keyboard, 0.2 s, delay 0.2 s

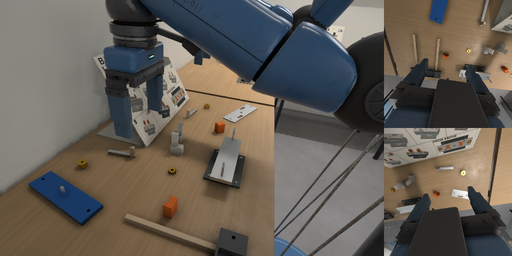R 51 190 799, 0 100 0, 33 0 94, 94. L -80 190 340, 0 100 0, 33 0 94, 94. Base. Camera 426, 3 52 85, 100 -6 0

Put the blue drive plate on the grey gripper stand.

B 12 -6 0.7
